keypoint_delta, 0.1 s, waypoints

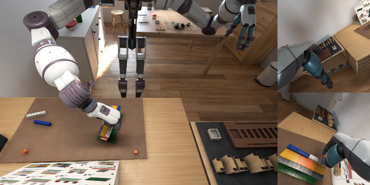R -95 616 323, 0 100 0, 97 0 -26, 3, tips 22 42 153, 24 75 154, 8 54 92. L 552 336 721, 0 100 0, -6 0 100, 119, tips 21 13 152, 30 -130 154, 6 -130 154. Base. Camera 748, 4 74 67, 100 -6 0

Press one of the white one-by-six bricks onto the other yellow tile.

R504499497504501498495501500t502520493i503482493m501500497 L499500500501500500501499500 B500499500
